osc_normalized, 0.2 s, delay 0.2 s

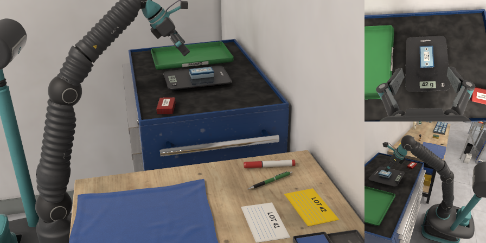R 568 145 1080, 57 0 -82, 0 -100 0, 96. Camera 361 -1412 1605, 10 88 -45, 99 -15 -6

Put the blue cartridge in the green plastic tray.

[0.075, -0.011, -0.121, 0.000, 0.000, 0.000, -0.63]
